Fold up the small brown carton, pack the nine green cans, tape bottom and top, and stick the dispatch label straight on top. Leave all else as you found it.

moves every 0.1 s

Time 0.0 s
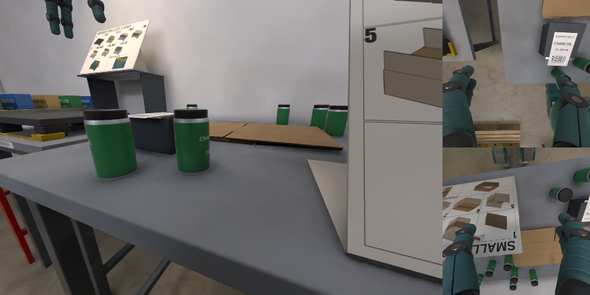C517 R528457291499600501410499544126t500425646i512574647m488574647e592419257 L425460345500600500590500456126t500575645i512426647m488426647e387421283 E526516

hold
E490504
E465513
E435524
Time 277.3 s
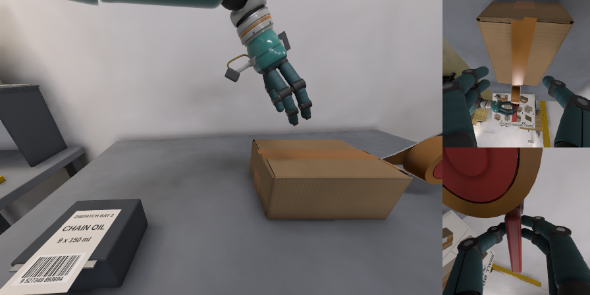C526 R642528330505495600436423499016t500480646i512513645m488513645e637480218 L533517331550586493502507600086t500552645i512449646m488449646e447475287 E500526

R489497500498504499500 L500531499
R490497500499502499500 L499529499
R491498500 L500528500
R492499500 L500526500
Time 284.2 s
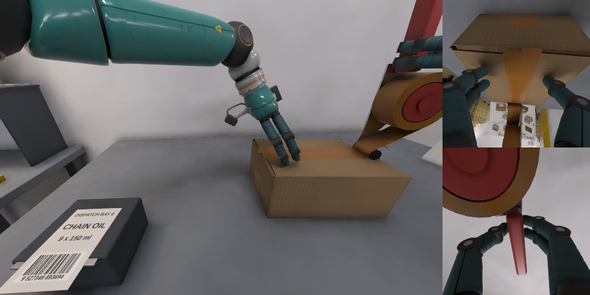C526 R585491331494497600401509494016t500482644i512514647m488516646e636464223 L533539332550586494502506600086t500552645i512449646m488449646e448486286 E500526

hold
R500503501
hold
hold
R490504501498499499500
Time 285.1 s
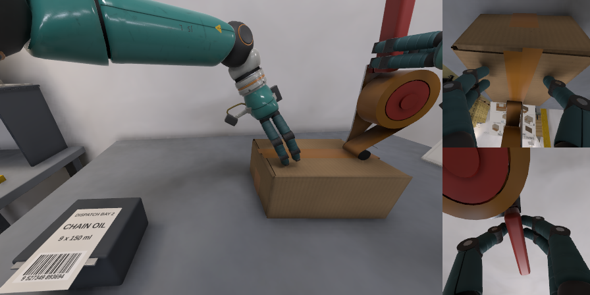C526 R574492331493499600401510493016t500481644i512513646m488516646e635470230 L533539332550586494502506600086t500553645i512450647m488449646e448486286 E500526

R479504501 L500482501
R483503500e495508513 L500458502t500502500
R485503499 L498443500500500499500t500497500
R486504499 L493438500500500498500t500495500i500501499
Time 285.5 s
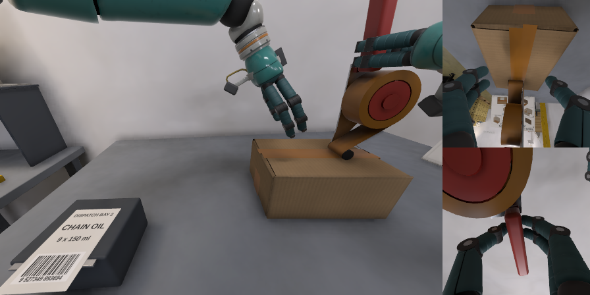C526 R566491331493499600401510493016t500481645i512513646m488516646e633474235 L532523332550586494502506600091t500557645i512448647m488449646e446478287 E500526

R487504500 L491436500499500497500
R487504500 L490435501499500497500
R487504499499500499500 L490435501499500497500
R488504499 L489435501499500497500
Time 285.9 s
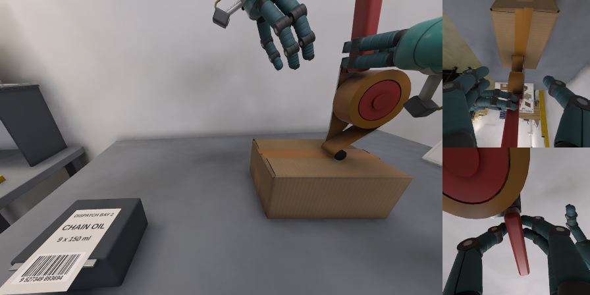C526 R560492330493499600401511493016t500481645i512513646m488516646e631478240 L528490332555584494502506600086t500553645i512450646m488449646e442464288 E500526

R487504500 L490436501499500498500
R484504500499500500500 L491444501500500498500
R480504500499500499500 L493455501500500498500
R473505500499499497500 L495475501
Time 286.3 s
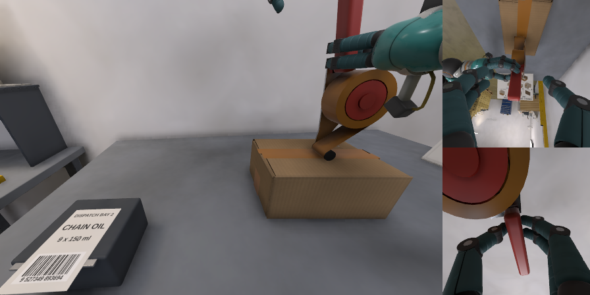C526 R553492330493499600401512493016t500481645i512513646m488516646e627483246 L524467332557582494502506600086t500553645i512450646m488449646e443450286 E500526

R466505500499499496500e478517528
R464506500499500496500e473517531
R463505500499500497500e471518530
R463505500499500497500e469517528
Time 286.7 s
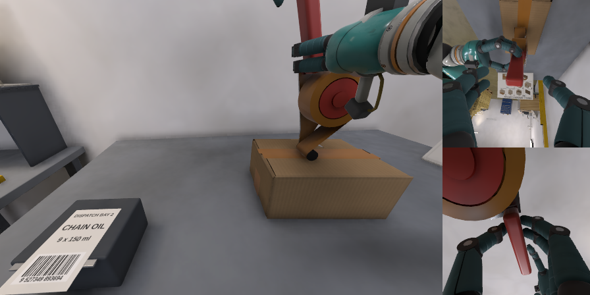C526 R537492330493499600402518493016t500481645i512513646m488516646e617489258 L524467332557582493502507600086t500553645i512450646m488449646e444449286 E500526

R463505499499500496500e467515526
R463506499499500496500i500488495e466514524
R463507500499500496500e465513523
R463508500499500495500e464511521
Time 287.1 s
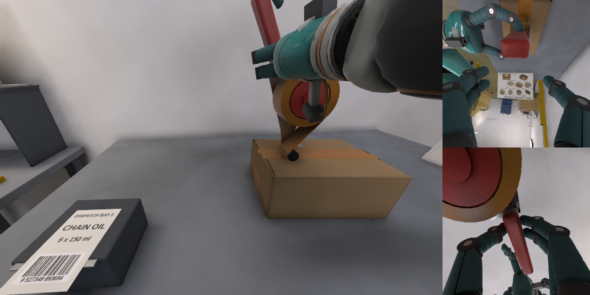C526 R521494330493500600404526493016t500481645i512512646m488517646e602495269 L524467332557582493502507600086t500553645i512450646m488449646e444449285 E500526

R463507500499500495500e464509519
R463507500499500496500e463508517
R464508499499500495500e464506515
R466507499499499491500e466501513
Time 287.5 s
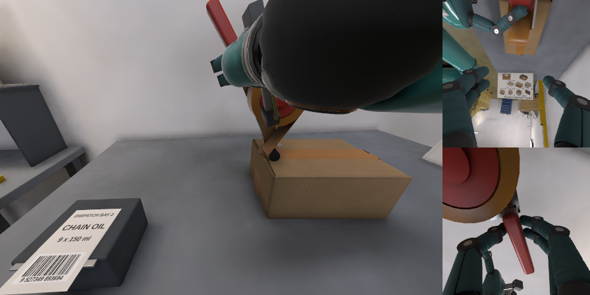C526 R506496330493501600407536494016t500481645i512512646m488517646e586498277 L524467332557582493502507600086t500553645i512450646m488449646e444449286 E500526

R469507500499499487500e469497512
R473507500499500483500e471493511
R475507500499500479500e472490510
R474507500500500478500e471488509
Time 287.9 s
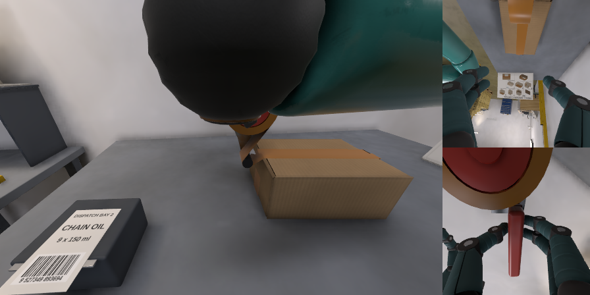C526 R494500330494504600421561493016t500482645i512517647m488513645e573495282 L524467332557582493502507600086t500553645i512450646m488449646e444449285 E500526

R472509500500499478500i500482493m500482492e469489508
R470515500500500476500t500520491i500479491e465492506
R467522500499500476500e461496503 L501502500
R467525500500500476500 L503507499502500500500
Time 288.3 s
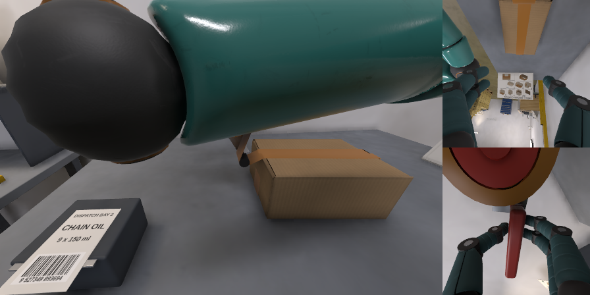C526 R480507330496506600446584492016t500482645i512517647m488513645e557492284 L524467331557582494502506600086t500553645i512450646m488449646e444449285 E500526

R469530500500499476500 L506516498505500501500
R473540499499499476500 L512534496510499502500e489522505
R478546499499500476500 L519551494514499503500
R484539499499500481500 L521560493515499504500
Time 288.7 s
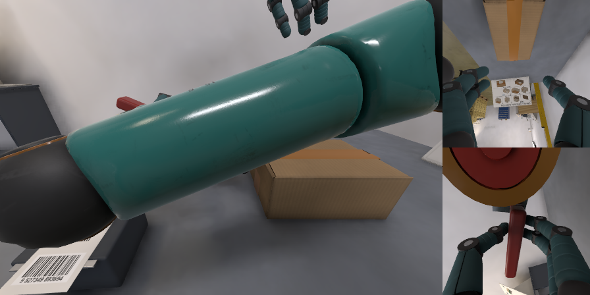C526 R470523330498508600475596492016t500482645i512517647m488513645e541495282 L529481330554584506501492600086t500552645i512449646m488449646e440457287 E500526

R490526500500499488500 L519563493515500504500
R496512500500499494500 L517564493513500503500
R499504499 L516566493511500503500
L515566494511500503500
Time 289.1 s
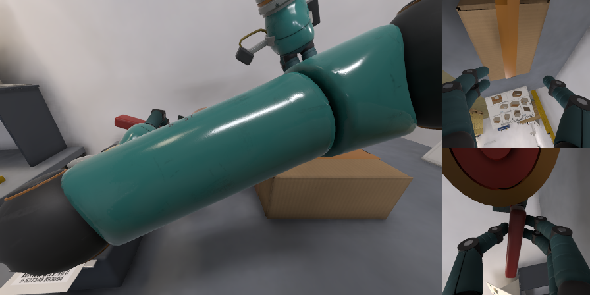C526 R467530330498508600485599492016t500482645i512517647m488513645e537498280 L538513328549584525502471596086t500552645i512449646m488449646e439469288 E500526

R500500500500500498500 L513562494511500502500
L508538496507500501500
L502512498
L500501500
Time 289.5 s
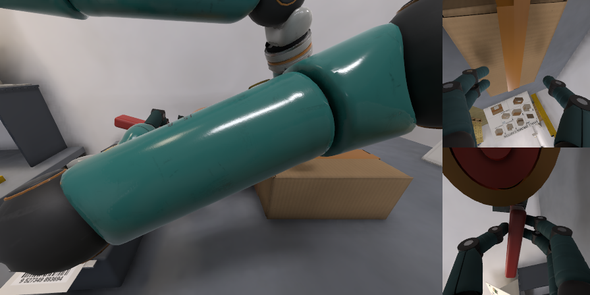C526 R467530330498508600486599492016t500482645i512517647m488513645e537498280 L541526327548582532502462593086t500552645i512449646m488449646e441477287 E500526

Ri500479491m500483493
hold
hold
R500499499
R499499498 L499501501
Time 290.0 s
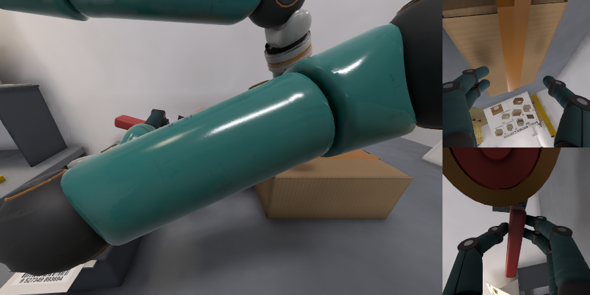C526 R467530330498508600486599492016t500482645i512517647m488513645e537498280 L541526327548582532502463593086t500552645i512449646m488449646e441477287 E500526

hold
L500501500
hold
hold
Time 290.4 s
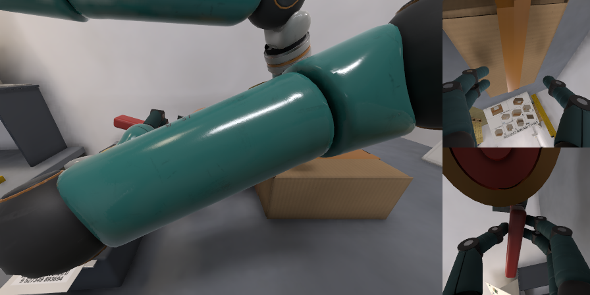C526 R467530330498508600486599492016t500482645i512517647m488513645e537498279 L541526327548582532502463593086t500552645i512449646m488449646e441478287 E500526

R500508502501502492500 L500506500
R500518504502503485500 L500512499
R500522504502503483500 L500515499
R500519504502503485500 L500513500
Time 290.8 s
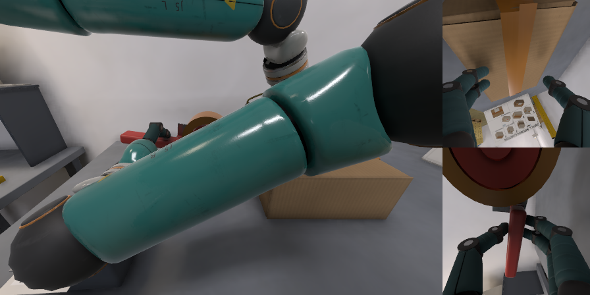C526 R467537332504505600504600495016t500482645i512517647m488514645e532500277 L541531327548582532502463593086t500552645i512449646m488449646e441480287 E500526

R500511502502502490500 L500514500
R501504500 L500514499
R505501500500500496500t500519492i500478490m500484493 L500510499
R509502500499500494500 L500510500i500498501
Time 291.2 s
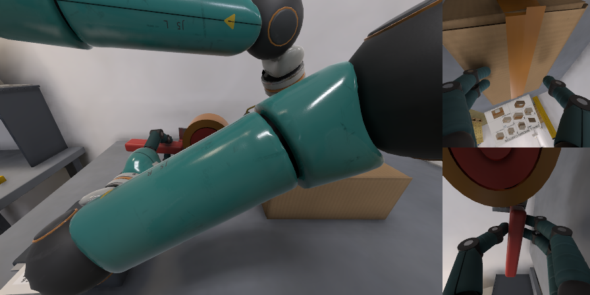C526 R468540332505503600512599496016t500482645i512517647m488514645e530502276 L541535327548582531502463593085t500552645i512453645m488449646e441483287 E500526

R511502501499500492500 L500510502i500496501
R511501502500500493500 L500510502i500494502
R507500501500500495500
Li500492502
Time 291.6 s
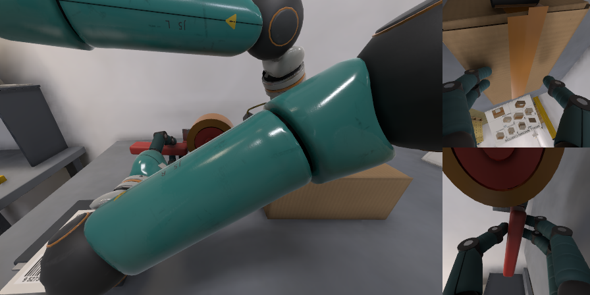C526 R471540332504504600519598495016t500481645i512517647m488513645e533501277 L541535326548582530502465594084t500552645i512454646m488449646e442483287 E500526

R506499503 Li500491502
Rt500520491m500486494 Li500490502
R506499503501501499500 L500510503i500489502
R508501503502501504500 Li500488501
R509503503503500510500 Li500487501
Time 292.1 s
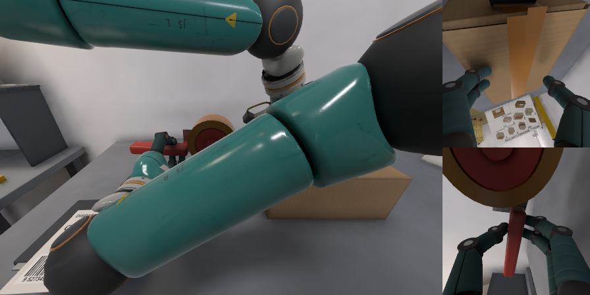C526 R471541332504502600513599497016t500481645i512517647m488513645e533501277 L541534327548582530502465594084t500552645i512454646m488449646e442483287 E500526

R505500504502500516500 Li500486501
R497493503501500519500 L500509502i500485500
R495482502500500518500e502495503 L500499502i500484500
R497471501500500516500e505488508 L501486502i500484500
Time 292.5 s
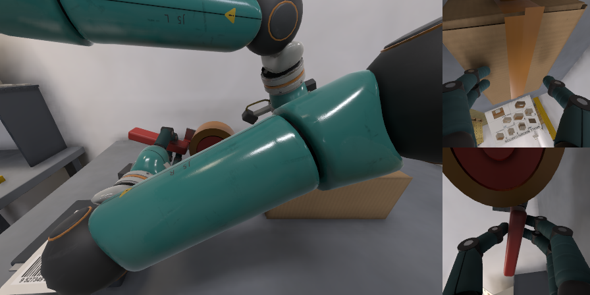C526 R470538332503502600488599498016t500482645i512517647m488513645e535503277 L540534327548583530502465594085t500552645i512451647m488449646e442482287 E500526

R499465501501500515500e508486509 L501473501i500485499
R499466500501500514500e508488506 L501464500i500501499
R496468499500500513500e504489504 L500455500i500509500
R493470500500500513500e500491503 L500446501i500510500
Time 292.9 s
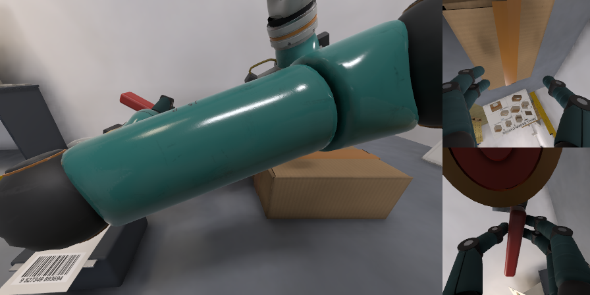C526 R469522332503502600463593499016t500482645i512517647m488513645e538498280 L541515327548582532502463593089t500552645i512444647m488449646e441474288 E500526

R491472500500500514500e497493502 L500444500
R491471500500500514500e496493502 L500443500
R491470500500500514500e496492501 L500442501i500502500
R494472500499500511500e499491502 L500446501i500501500
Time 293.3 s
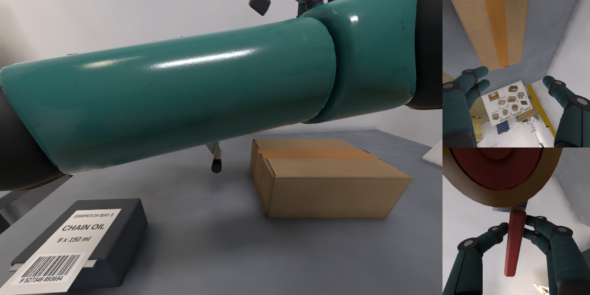C526 R465509332502503600443582499016t500482645i512517647m488513645e537495281 L541490327548582532502463593087t500552645i512449647m488449646e442460287 E500526

R508474500495496498500e518483510 L500462500
R527480500491491484500e542474516 L500481500
R548491500490490482500e561476514 L501489500500499500500
R561502500491492484500e571481506 L502488500
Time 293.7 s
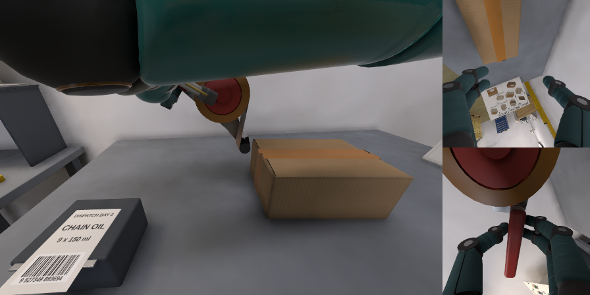C526 R476502332493514599456588484016t500482645i512517647m488513645e553486286 L540481327548582532502463593087t500552645i512449647m488449646e444453286 E500526

R566510499491494486500e574485498 L501489500
R566512498491494487500e573483490 L500488500
R565516497490493487500e572481483 L500488500
R564518497488493486500i500477490m500486495e568478476 L500488499
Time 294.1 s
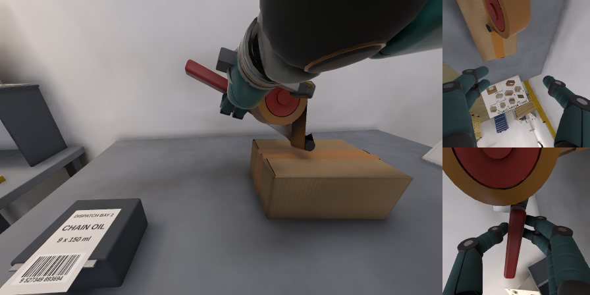C526 R508509331487532594479591466016t500482645i512517647m488513645e585479282 L541475327548582532502463593087t500552645i512449647m488449646e445450285 E500526

R562521494486493484500e562474472 L500489500
R558523491485492483500e552471470 L500488500
R545523490485493484500e536476475 L500491500
R530518491487495487500e519483484 L500492500
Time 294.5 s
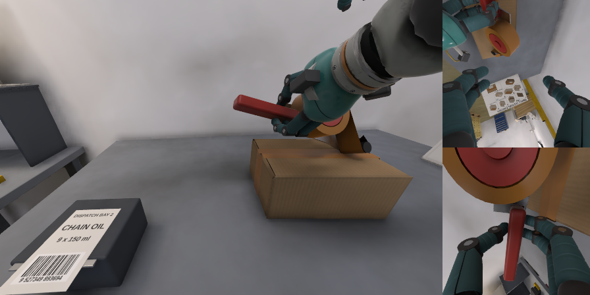C526 R528518328486552584501585447016t500482645i512517647m488513645e608468269 L541471327548582532502463593087t500552645i512449647m488449646e446447285 E500526

R514510495493498492500e507490494
R504504498498500496500e501497500
Re499499501
hold
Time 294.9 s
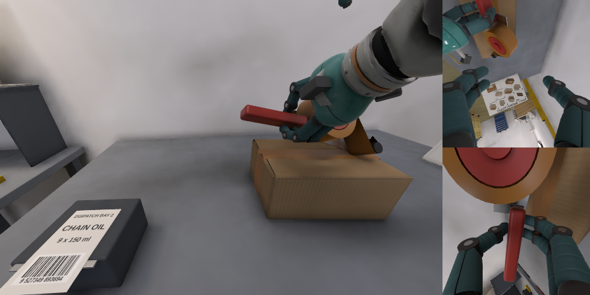C526 R532521326488559580507581442016t500481645i512517647m488513645e610466267 L541470327548582532502463593087t500552645i512449647m488449646e446447284 E500526

hold
B500498500
B500494501
B501490502
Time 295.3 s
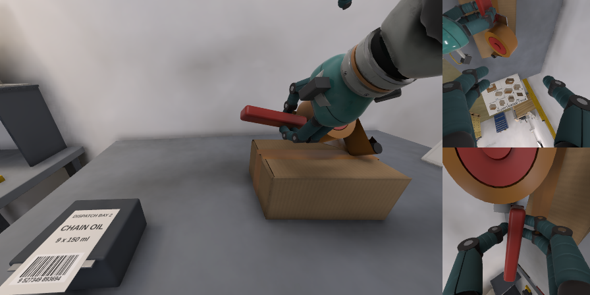C526 R532521326488559580507581442016t500481645i512517647m488513645e610466267 L541470327548582532501463593087t500552645i512449647m488449646e446447284 E500526

B501487503
Ri500477489 L501500500 B501483503
B501479504
B502476505
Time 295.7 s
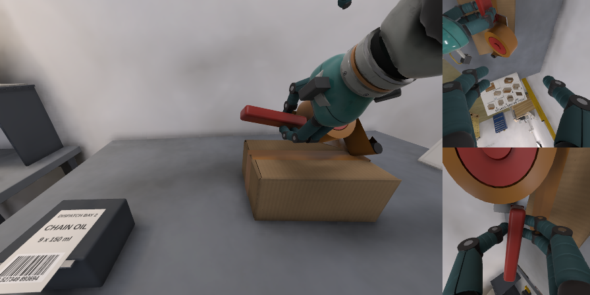C526 R532521326488559580507581442016t500481645i512517647m488513645e609466267 L540470327548582532502463593087t500552645i512449647m488449646e445447285 E500526

B502474505
B502471506
B503468506
B503466507
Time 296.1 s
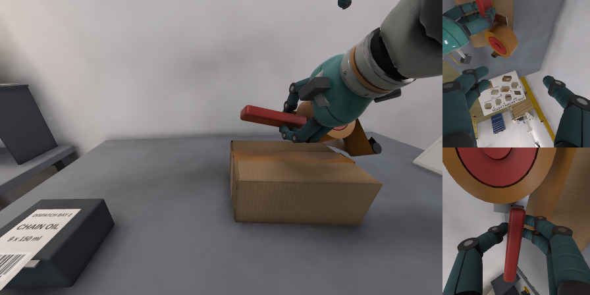C526 R532521326488559580507581442016t500481645i512517647m488513645e608466267 L540470327548582532502463593087t500552645i512449647m488449646e445447285 E500526

B503465507
B502464507
B502463507
B503462508
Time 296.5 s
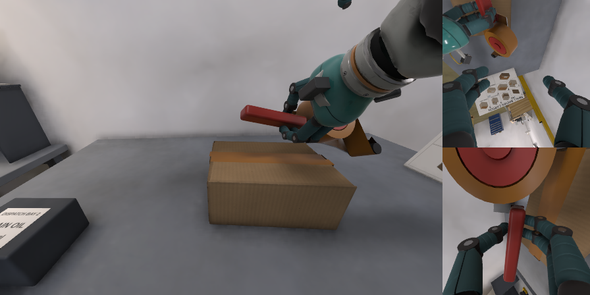C526 R532521326488559580507581442016t500481645i512517647m488513645e608466267 L540470327548582532502463593087t500552645i512449647m488449646e445447285 E500526

B503462508
Rt500520492i500476488m500487496 B503462507
B503463507
B503464507
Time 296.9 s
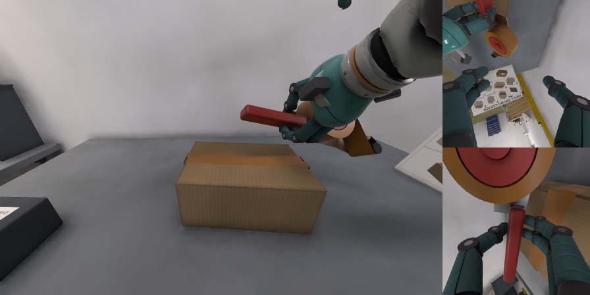C526 R532522326488559580507581442016t500481645i512517647m488513645e610466267 L541470327548582532502463593087t500552645i512449647m488449646e446447284 E500526

B502466507
B502468506
B502470506
B502472505
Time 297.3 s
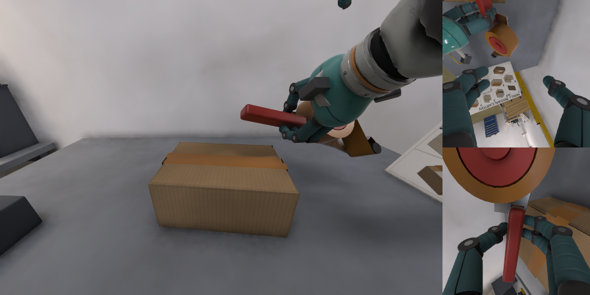C526 R532522326488559580507581442016t500481645i512516647m488513645e608466267 L541470327548582532502463593087t500552645i512449647m488449646e445447284 E500526

B502475505
B502479504
B501482504
B501485503
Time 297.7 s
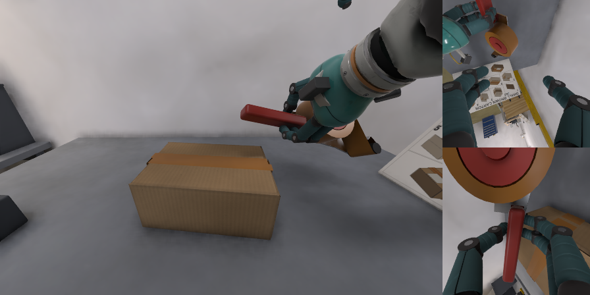C526 R532522326488559580507581442016t500481645i512516646m488513645e609466267 L541470327548582532502463593087t500552645i512449647m488449646e445447284 E500526

B501489502
B501493501
hold
hold
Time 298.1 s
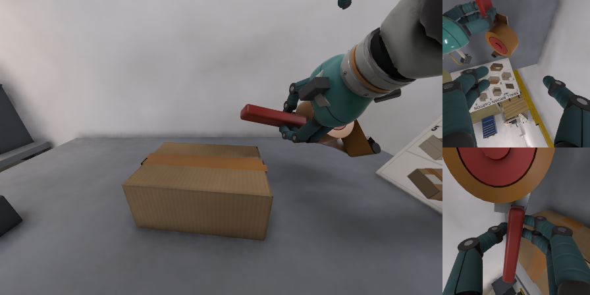C526 R532522326488559580507581442016t500481645i512516646m488513645e610466267 L541470327548582532502463593087t500552645i512449647m488449646e446447284 E500526

hold
Rt500521490m500489496
hold
hold
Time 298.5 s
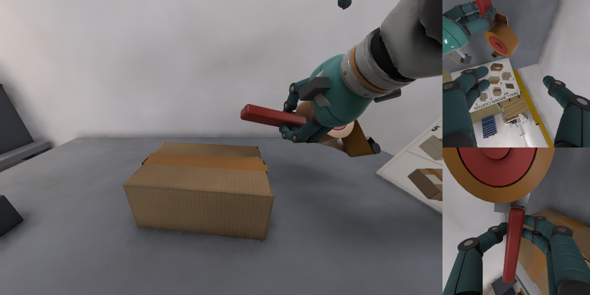C526 R532522326488559580507581442016t500481645i512517646m488513645e610466267 L541470327548582532502463593087t500552645i512449647m488449646e446447284 E500526

hold
hold
R512504500
R527511501500500499500
R539520501
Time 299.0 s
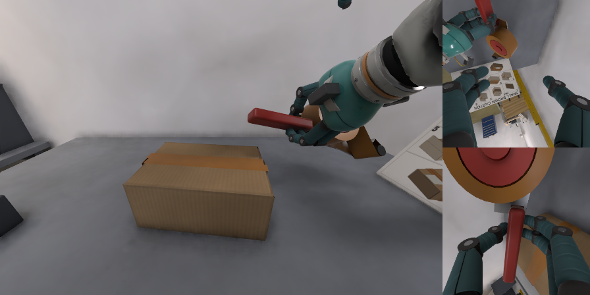C526 R538524326488559580507581442016t500481645i512517646m488513645e614467263 L540470327548582532502463593087t500552645i512449647m488449646e446447284 E500526

R546527500
R547533500
R544536501
R533542501501499499500
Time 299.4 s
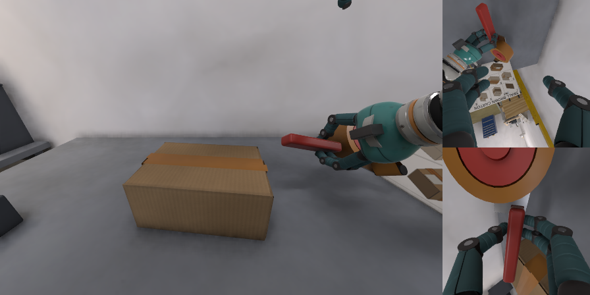C526 R557538327488559580508581442016t500481645i512517646m488513645e624470251 L541470327548582532502463593087t500552645i512449647m488449646e446447285 E500526

R521548501499499499500
R509540504492500498500
R502525507486500496500
R498516508483500495500
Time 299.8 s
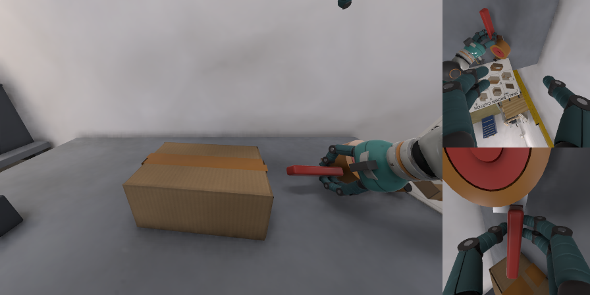C526 R563555329489568573510574433016t500481645i512515646m488514646e623475253 L541470327548582532502463593087t500552645i512449647m488449646e446447284 E500526

R497513508481500495500
R498509509481500496500e477477527
R499505509481500497500
R499502508481501497500
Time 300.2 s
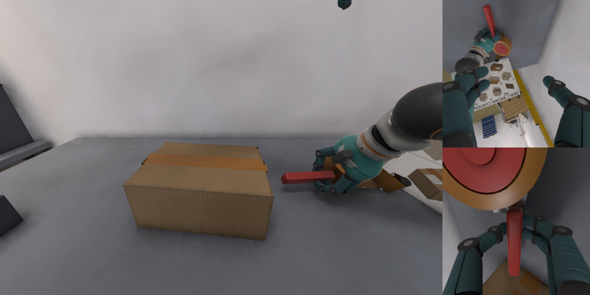C526 R563560332492584554514554417016t500481645i512515645m488514646e614467264 L541470327548582532502463593087t500552645i512449647m488449646e446447284 E500526

R498502508481501497500
R498503508481501497500
R498504508481500497500
R498504507482500497500i500479490
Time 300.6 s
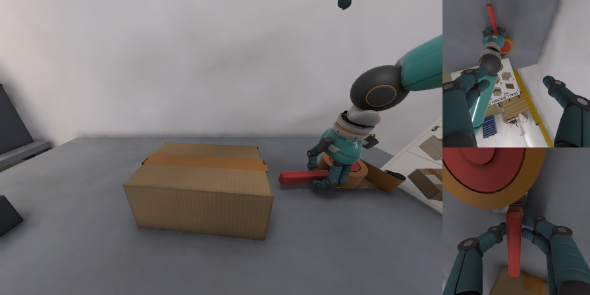C526 R562563335498597524515524404016t500481645i512515645m488513646e602464273 L541470327548582532502463593087t500552645i512449647m488449646e446447284 E500526

R498504506482500497500
R498504505485500498500
R498503503489500499500
hold
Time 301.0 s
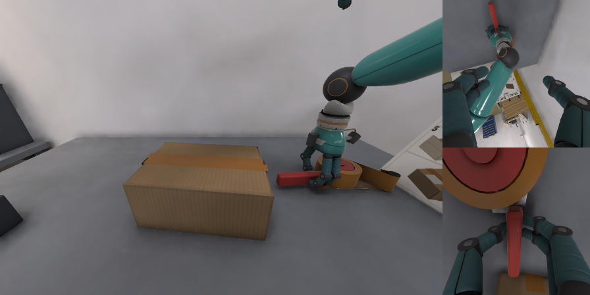C526 R562565337500600503516503401016t500481645i512515645m488513645e593470279 L541470327548582532502463593087t500552645i512449647m488449646e446447284 E500526

R500500500
hold
hold
R500500500499500500500t500516493i500484493m500491497 L485499499501501497500t500496500i500504500m500505500
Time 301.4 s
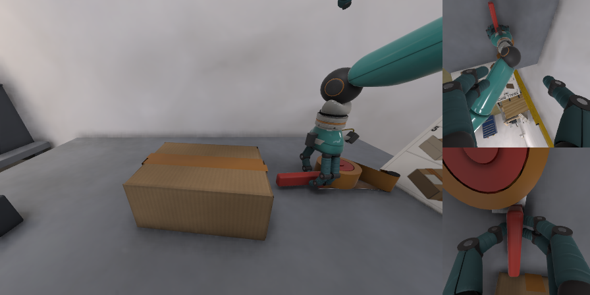C526 R561565337501600500516500401016t500481645i512515645m488514646e592471279 L541470327548582532502463593087t500552645i512449647m488449646e446447284 E500526

Rt500506498i500494498m500497499 L468497498503502494500t500488500i500512500m500513500
Rt500499500i500501500m500501500 L450495497504503491500i500512500
R500497500t500498500i500502500m500502500 L440495495505504489500t500492500i500512500m500512500
R500486500t500497500i500503500m500503500 L436496494506504488500t500496500i500512500m500512500
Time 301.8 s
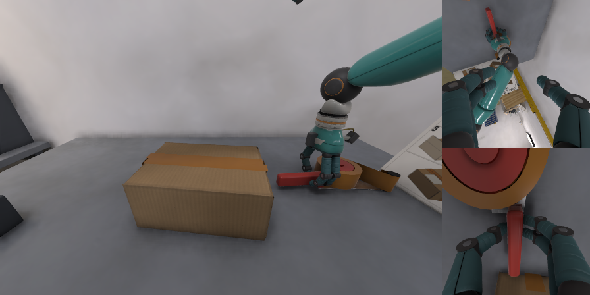C526 R562565337501600499516499401020t500479645i512517646m488515646e592471279 L521468326559573535500457590064t500541646i512461647m488461646e421453284 E500526

R500472501t500496500i500504500m500504500 L436496492506504488500t500496500i500512500m500512500
R500465501t500494500i500507500m500509500e505478497 L436496490506504489500t500489500i500511500m500510500
R500468500t500496500i500507500m500509500e504479497 L437497489506504490500t500488500i500505500m500505500
R500477499e503486497 L437499488506504490500t500496500i500501500m500501500
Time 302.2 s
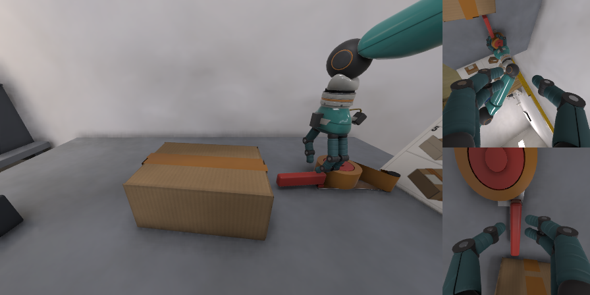C526 R561553337501600500516500401030t500474645i512522646m488521646e594463278 L497467323570560538497449586045t500534646i512472647m488473647e390464272 E500526

R499486499t500499500e502492498 L438500485506503491500t500495499i500507499m500507499
R499489500e501494498 L439501481506503492500t500496500i500502500m500502500
R500491499e501495499 L442503478506503492500t500494499i500503499m500503499
R499491500 L451503478506502494500t500489497i500507498m500506498
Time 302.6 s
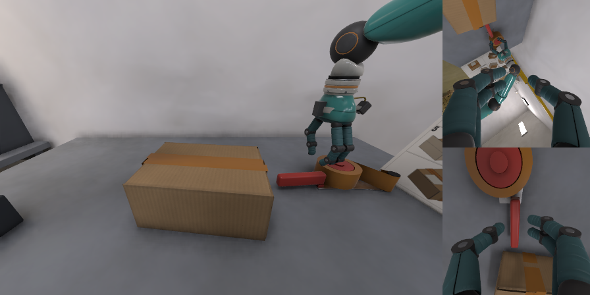C526 R561546337501600500516500401036t500473645i512526646m488526646e595459277 L467467314580545540493441580034t500527645i512476646m488476646e368470247 E500526

R499494499i500501500 L461505480504501496500t500499500i500499500m500498500
R499494499 L467505481503501497500t500502501m500497501e482497453
R499494499 L470506481503500497500e487499457
R498494499 L473506480503500498500e490513463
